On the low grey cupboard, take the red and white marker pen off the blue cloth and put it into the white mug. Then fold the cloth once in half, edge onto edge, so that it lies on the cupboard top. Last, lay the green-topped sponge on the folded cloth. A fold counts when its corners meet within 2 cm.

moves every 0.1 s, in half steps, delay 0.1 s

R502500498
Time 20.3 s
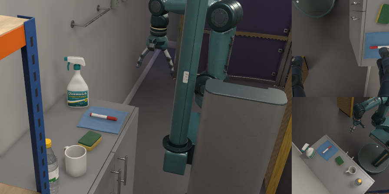C528 R518623540500600500402500522106t500437622i510562623m490562623e567563508

R502502498
R502510498e496512503
R504522499e498526500
R504532499e496536501
R502542498e496540503
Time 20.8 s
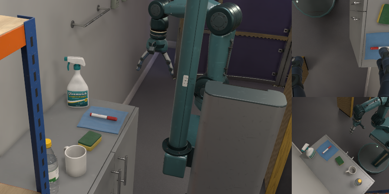C528 R518627540500600500402500522106t500437622i510562623m490562623e567566508

R502552498e496542503
R502548500e496542503
R502540498e496542501
R502542498e496542501
R502544498e496542503
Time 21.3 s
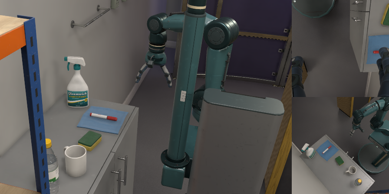C528 R518641540500600500402500522106t500437622i510562623m490562623e567579509

R504542499e498542502
R504540499e498542500
R502540498e496542501
R502540498e496542501
R502538498e496542503
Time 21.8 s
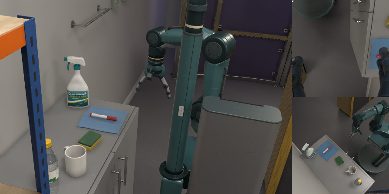C528 R518653540500600500402500522106t500437622i510562623m490562623e567591509

R502538498e498542502
R502540498e496542501
R502540500e496542501
R502540500e496542503
R502538498e498542500
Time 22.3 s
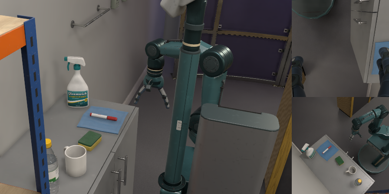C528 R518664540500600500403500522106t500437622i510562623m490562623e567603509

R502530498e498542500
R502516498e498528500
hold
hold
R502502500
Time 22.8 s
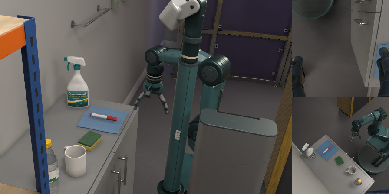C528 R518668540500600500403500522106t500437622i510562623m490562623e567609508

hold
hold
R497504508502490502500t500505500i500495500m500495500
R491510521502480502500t500512500i500488500m500488500
R484514532504472501500
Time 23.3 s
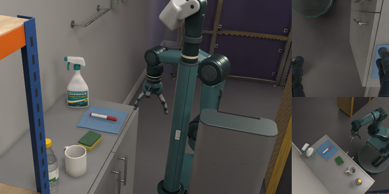C528 R517670542500600501401500515100t500442623i510557624m490557624e565609510

R481516537505466503500t500510499i500490499m500490499
R481518539505462503500t500507499i500490499m500490499
R482518541506462503500t500506500i500489500m500489500
R482518541507464505500t500505500i500488500m500488500
R481518539505464505500t500506500i500487500m500487500
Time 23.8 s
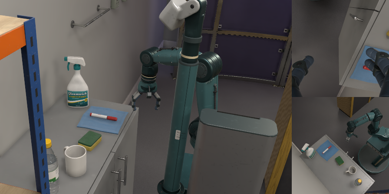C528 R511675554496600504402497480072t500454622i510540623m490540623e560610517

R481518539505464503500t500507500i500488500m500488500
R482518541506464503500t500508500i500495500m500495500
R481518539506464503500t500509500i500495500m500495500
R481516539506464503500t500509500
R481516539505462505500t500509500
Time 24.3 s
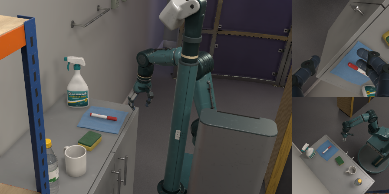C528 R505680565492599506415496448049t500465622i510529623m490529623e554613525

R482518541505462505500t500505499i500493499m500493499
R482518541506464503500t500502500i500499500m500499500
R479516539506464503500t500507499i500495499m500495499
R479516539506464503500t500501500i500502500m500502500
R481516539506464503500
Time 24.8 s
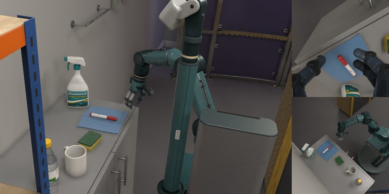C528 R499685577486599507439497421037t500474622i510525622m490525622e548619534

R483518539505464505500
R481518539505464505500
R481516539506464503500
R483514535506466503500
R488512526505474503500
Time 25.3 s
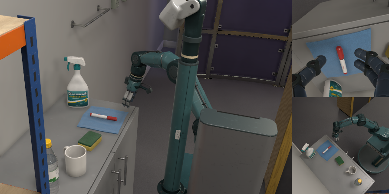C528 R493690588481598505469499405041t500472622i510527623m490527623e543627543

R492508517502484502500
R497502506502492502500
hold
hold
hold
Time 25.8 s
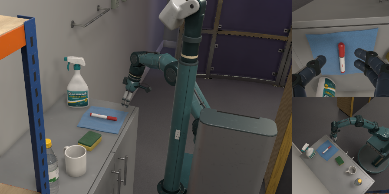C528 R492692591480598505477500403041t500472622i510527623m490527623e542630545

hold
hold
hold
R503496495
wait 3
R484522500t500504500i500496500m500496500
R464544505500500498500
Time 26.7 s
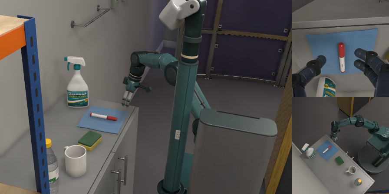C528 R492692591479598505477500403041t500472622i510527623m490527623e541631545

R453556509t500500501i500500501m500500501
R451562509t500504500i500497500m500497500
R457558508500500500500t500502500i500498500m500498500
R464548505t500506499i500496499m500496499
R474538504502500500500t500501500i500500501m500500501
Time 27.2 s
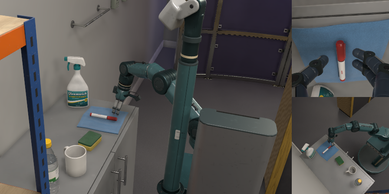C528 R479708594481598504477499403032t500476622i510523623m490523623e529647549

R484530500i500500501m500500501
R490528499t500498500
R494528501
R498516498t500499500i500500499m500500499
R501504496
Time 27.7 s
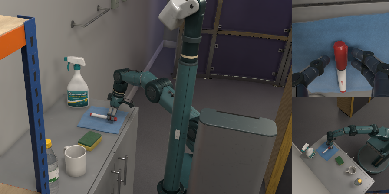C528 R475717595482598504477500403032t500476622i510523624m490523624e525654550

hold
Rt500504500i500496500m500496500
Rt500508500i500493500m500493500
Rt500504500i500497500m500497500
Rt500502500i500498500m500498500
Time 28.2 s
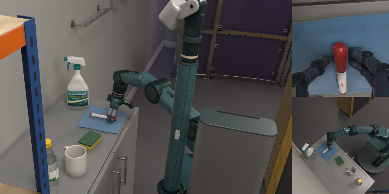C528 R475717595481598505477500403023t500481622i510519623m490519623e525653550

Rt500504500i500496500m500496500
hold
Rt500504500i500496500m500496500
Rt500503499
Rt500509497i500494498m500493498
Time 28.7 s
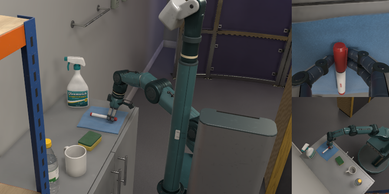C528 R475717595481598505477500403016t500484622i510515623m490516623e525653550

Rt500514494i500490496m500489496
Ri500490496
hold
Ri500491497
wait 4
R503498495
hold
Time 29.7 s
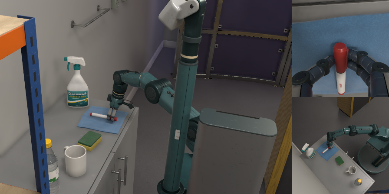C528 R475717595481598505477500403013t500486621i510514622m490515623e525653550

hold
hold
R503468495
R507436493
R516420482
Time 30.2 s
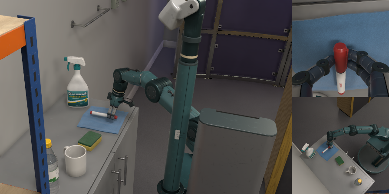C528 R475710594481598505477500403013t500486621i510514622m490515623e526650549

R524416472
R526428472
R521450475
R512474484
hold
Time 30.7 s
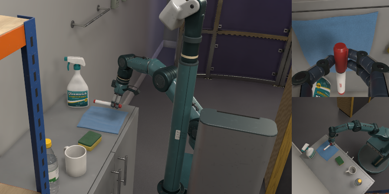C528 R480694589481598505477500403013t500486621i510514622m490515623e532636545

hold
hold
R501486478493506495500
R498476456487514492500
R498470442482520488500
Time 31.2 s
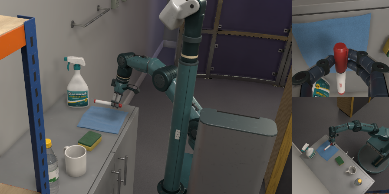C528 R480692584485599501472496404013t500486621i510514622m490515623e530636544

R498466432478522487500
R498462428476522487500
R498462428476524485500
R498464426476524485500
R498464426476524485500
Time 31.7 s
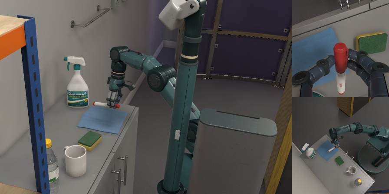C528 R479682565496598481450482415013t500486621i510514622m490515623e525634538

R500462427476524485500
R498464428476524485500
R496468430476524485500
R494470432476524485500
R492472432476524485500
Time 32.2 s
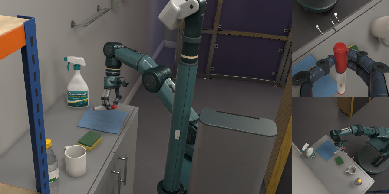C528 R477673546502592460429473435013t500486621i510514622m490515623e521633533

R491474435476522485500
R489476439476524485500
R485480439476524487500
R484482442476524487500
R482484444476524485500
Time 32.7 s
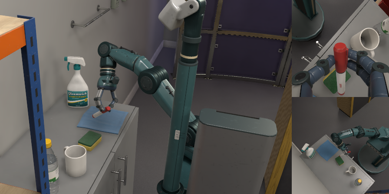C528 R473666529503580440413472459013t500486621i510514622m490515623e518632530

R478488447476524485500
R477492449476524487500
R473494451476524487500
R470496456476524487500
R468500458476524487500
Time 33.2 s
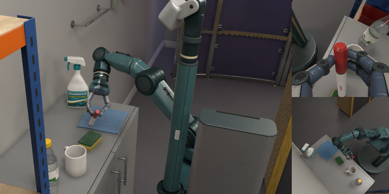C528 R465664515497564423403479486013t500487621i510514622m490514623e515632526

R466502458476524485500
R464502459476524485500
R464504461478524487500
R466502462478524487500
R468502462478522487500
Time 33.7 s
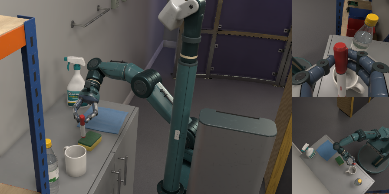C528 R454664504486546413401493512013t500487621i510514622m490514623e512633523

R476502471482518490500
R483500480489514493500
R494500489
R501500496498502500500
hold
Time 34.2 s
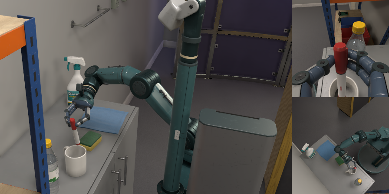C528 R449665499480539410403500522013t500487621i510514622m490514623e511633521

hold
hold
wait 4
R502524500498500500500
R502550502494500501500
R502564502492500503500
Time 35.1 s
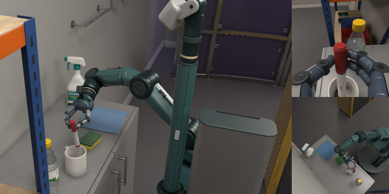C528 R449670500479537409403500522013t500487621i510514622m490514623e510635523

R502570502492500503500
R502568502494500501500
R502558502494500501500
R502544500
R502532500498500500500
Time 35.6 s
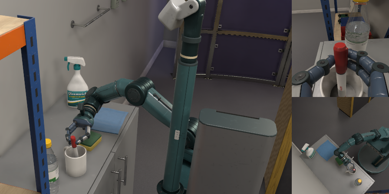C528 R449687500479530407403500522013t500487621i510514622m490514623e506644526

R502526500
R504522499
R504512497
hold
hold
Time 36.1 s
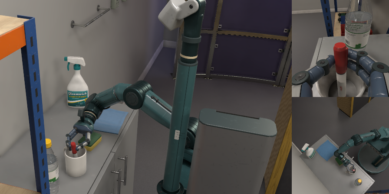C528 R449692500479530407402500522013t500487621i510514622m490514623e505647527

hold
Rt500506498i500495499m500495499
Rt500501500i500499500m500499500
Rt500498500i500501500m500501500
Rt500497500i500503500m500503500
Rt500497500i500504500m500504500
Rt500492500i500508500m500507500
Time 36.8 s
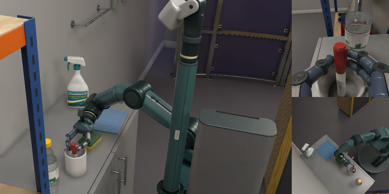C528 R449692500479530407402500522018t500484622i510516623m490516623e505647527

Rm500506500
Rm500505500
hold
Rt500499500
hold
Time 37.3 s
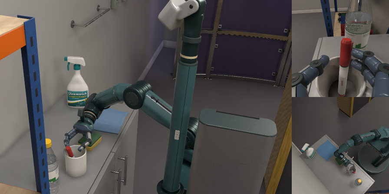C528 R449692500479530407402500522032t500476622i510523623m490523623e505647527

hold
R510486525
R516472554500502500500
R521468578504508497500
R525472589505516495500t500499500i500501500
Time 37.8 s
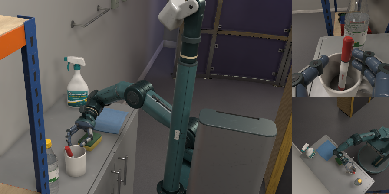C528 R451688508478531407403501524033t500476622i510523623m490524623e509647532

R524482585507524493500
R521494578511530490500
R518502570510532488500
R517504564510532488500
R517504562512532488500e523478507
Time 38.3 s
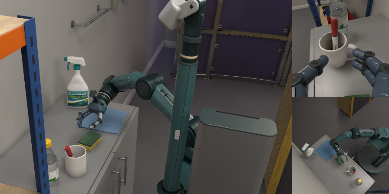C528 R455686531459541419412506548034t500475622i510524623m490524623e519641540

R517504564512532486500
R515504563510532488500
R517504562510534488500
R517504564512534488500
R517506564512532488500
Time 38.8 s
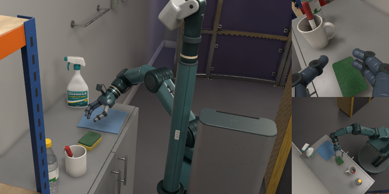C528 R459687550442554440433509573034t500475622i510524623m490524623e526635541

R517508566512532488500
R515510566512532488500
R515512566510532488500
R516514570512534488500
R516516570512534488500
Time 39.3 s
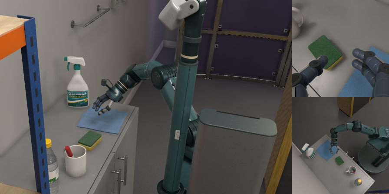C528 R463691570434566465459507591034t500475622i510524623m490524623e531634544

R516518570512532486500
R516520572512532486500
R517522574510534488500
R517526576512534488500
R517528578512534488500
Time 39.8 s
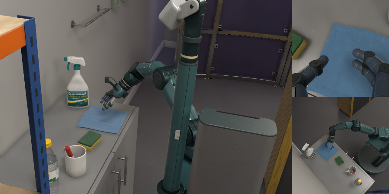C528 R467697592436577494490500599034t500475622i510524623m490524623e531638548

R517526576512532488500
R516524570511530490500
R512520555509524493500
R507514537507518493500
R505506520505510495500
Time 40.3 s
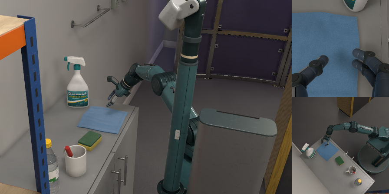C528 R471705611445582517516491598034t500475622i510524623m490524623e530648552

hold
hold
hold
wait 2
R501498494
hold
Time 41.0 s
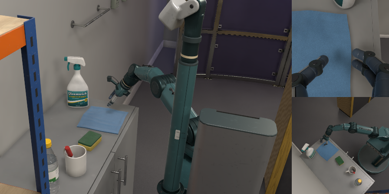C528 R471705613447582520518489598034t500475622i510524623m490524623e530649552

hold
hold
R500522502
R499546508
R499546508
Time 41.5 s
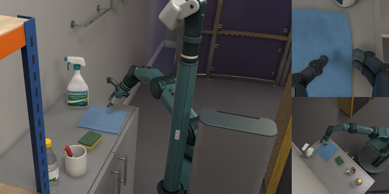C528 R470710614447583519518489598034t500475622i510524623m490524623e530653554

R503534504
R502526500
R501522496
hold
R503502495
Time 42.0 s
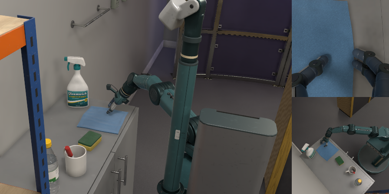C528 R470717615447582519518489598034t500475622i510524623m490524623e529659555

hold
Rm500501500
Rt500502500i500498500m500498500
Rt500503500m500497500
Rt500506499i500495499m500494499
R501500496502500500500t500509498i500493499m500492498
R501500496504500499500t500509498i500493499m500492498
R501500496504500499500t500507498i500494499m500494499
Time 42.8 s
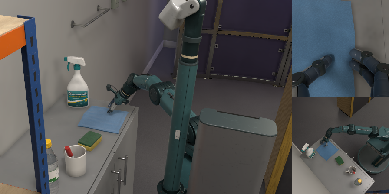C528 R470718615447582520518488598019t500484620i510518622m490517622e529658555

R503498495504500499500t500505499i500495499m500495499
R503498495506500499500t500504499i500496499m500495499
R503498495506500499500i500496500
R501498496506500499500t500503500i500497500m500496500
R501498496508500499500t500503500i500497500
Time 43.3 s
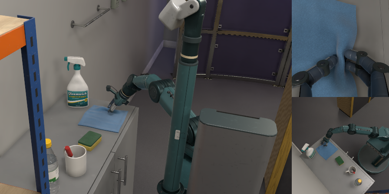C528 R470718615448582524518483597008t500489619i510512621m490511621e529655554

R501498496506500499500t500503500m500497500
R501496496504500499500t500503500i500497500m500497500
Rt500503500m500497500
R503498495502500500500t500503499i500497499m500497499
Rt500504499i500497499m500496499
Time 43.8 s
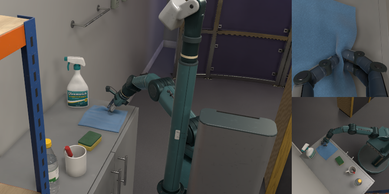C528 R470718615448581527518479596003t500491620i510509621m490509621e528652552

hold
R502498498i500497500
Rt500504499m500496499
R499490492508500499500e488490486
R498482484516500498500i500497499m500495499
R497476476522500495500t500505498
